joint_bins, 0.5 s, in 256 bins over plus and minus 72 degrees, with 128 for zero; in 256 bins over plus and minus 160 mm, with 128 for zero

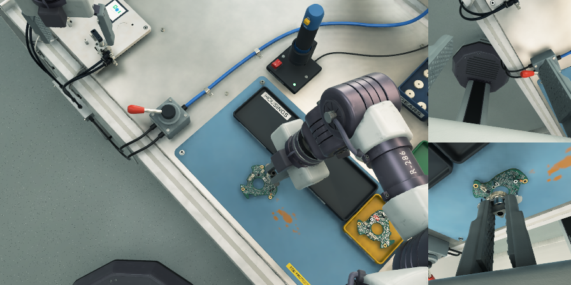R joints 68 67 -78 94 -79 9 0, 413 -374 45, -11 30 -95, -90 -43 -3, 14. L joints 103 -14 -119 34 -83 33 137, 620 -9 197, 0 0 -100, 0 -100 0, 104. Torso joints 755. Camera 209 -266 862, 31 1 -95, 3 -100 0

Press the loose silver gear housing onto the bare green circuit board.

131 128 120 128 133 129 127 0 128 128 128 128 128 128 128 255 128
